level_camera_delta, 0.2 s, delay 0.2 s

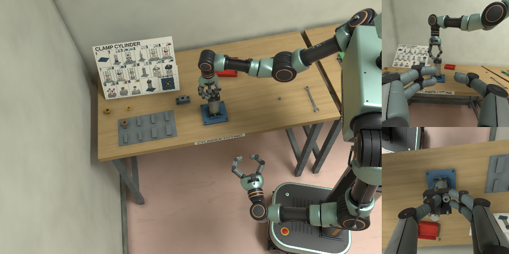R -24 1274 1007, 0 100 1, -99 0 -11, 14, tips 0 -16 145, 12 14 147, -12 15 147. L 112 1237 651, -17 -11 98, 99 0 17, 29, tips 0 24 129, 12 -23 131, -12 -23 131. Base. Camera 2317, -7 84 54, 100 9 0

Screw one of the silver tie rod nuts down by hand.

R500500501500487500501t500500500i500500500m500500500 L500500500500500500499t500500500i500501500m500500500 B500500500
